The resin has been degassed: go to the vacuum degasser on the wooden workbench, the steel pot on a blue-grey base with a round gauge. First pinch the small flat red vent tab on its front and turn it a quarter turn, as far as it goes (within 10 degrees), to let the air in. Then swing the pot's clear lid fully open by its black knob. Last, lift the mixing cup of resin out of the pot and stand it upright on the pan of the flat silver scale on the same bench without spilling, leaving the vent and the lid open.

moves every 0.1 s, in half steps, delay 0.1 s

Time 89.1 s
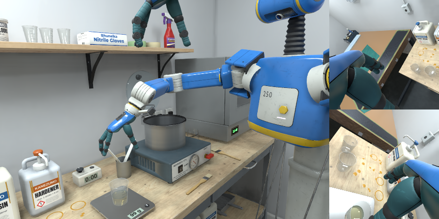C512 R456573433500600499407500463096t515487623i522605625m504607626e511521521 L500485376500600500592500538096t515512623i521394624m504394625e587469342

hold
hold
hold
hold
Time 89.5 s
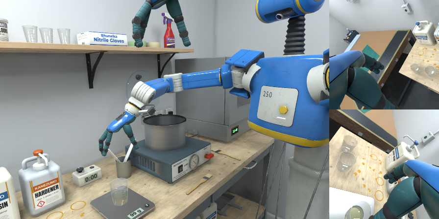C512 R456573433500600499407500463096t515487623i522605625m504607626e511521521 L500485376500600500592500538096t515512623i521394624m504394625e587469342

hold
hold
hold
hold
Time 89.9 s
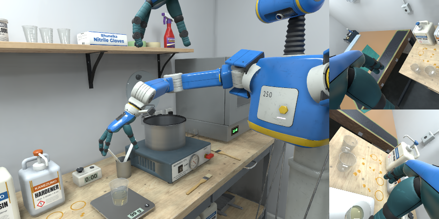C512 R456573433500600499407500463096t515487623i522605625m504607626e511521521 L500485376500600500592500538096t515512623i521394624m504394625e587469342

done
